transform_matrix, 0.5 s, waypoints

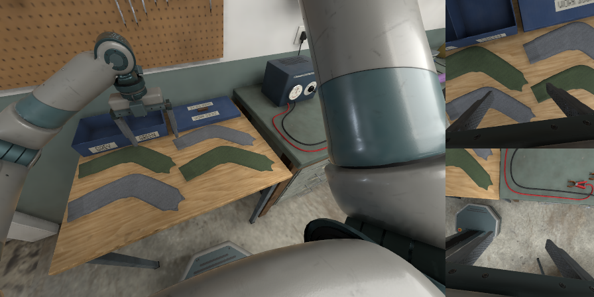R 229 -530 322, 0 0 -100, 0 -100 0, 128. L 553 85 153, 0 0 -100, 0 -100 0, 128. Base. Head -18 49. Camera 130 -24 526, 62 -20 -76, -31 -95 0
right matrix: 1.000 0.000 -0.001 0.229 0.000 -1.000 -0.001 -0.530 -0.001 0.001 -1.000 0.322; gripper: 0.128
left matrix: 1.000 0.000 -0.004 0.553 0.000 -1.000 0.001 0.085 -0.004 -0.001 -1.000 0.153; gripper: 0.128
base: 0.000 0.000 0.000
head: -0.315 0.861

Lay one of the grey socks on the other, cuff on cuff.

right matrix: 1.000 0.001 -0.001 0.228 0.001 -1.000 -0.001 -0.531 -0.001 0.001 -1.000 0.322
left matrix: 1.000 0.000 -0.001 0.552 0.000 -1.000 0.000 0.084 -0.001 0.000 -1.000 0.153
base: 0.003 0.005 -0.020
